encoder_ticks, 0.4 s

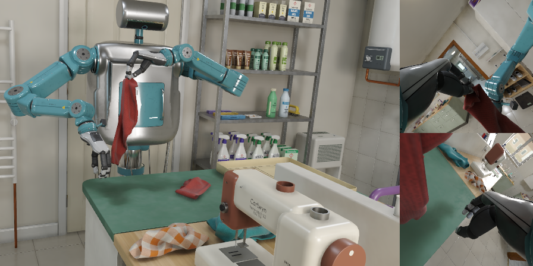R joints 35 55 -47 115 40 -61 34, 463 -249 958, 0 0 -100, 96 29 0, 36, tips 15 22 124, 21 72 126, 4 72 126. L joints 82 21 -65 111 79 -39 8, 380 -135 1277, 8 -61 -79, -10 78 -62, 0, tips 13 -41 125, 22 -48 125, 2 -48 125. Torso joints 403. Base. Camera 1829 -558 1417, -88 43 -21, 43 90 7
2442,2679,1514,3351,2500,1352,2434,36,15,22,124,21,72,126,4,72,126,2981,2282,1310,3315,2947,1608,2136,0,13,-41,125,22,-48,125,2,-48,125,403,0,0,2048

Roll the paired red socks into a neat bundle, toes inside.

2442,2679,1514,3351,2500,1352,2434,35,15,21,125,21,72,126,4,72,125,2981,2282,1310,3315,2947,1609,2136,0,19,-75,108,18,-26,113,5,-39,120,403,0,0,2048
